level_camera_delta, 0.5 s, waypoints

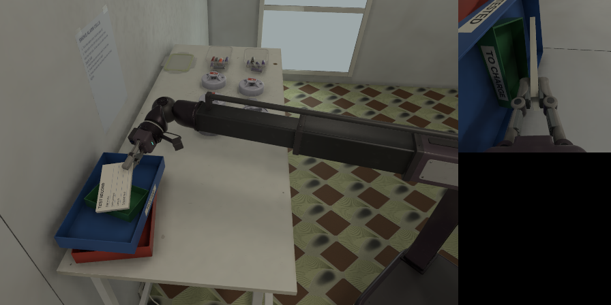R -247 566 597, -37 27 -89, -10 -96 -25, 7. Camera 682, 0 66 76, 100 0 0

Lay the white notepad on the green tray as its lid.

R500507500504500498517
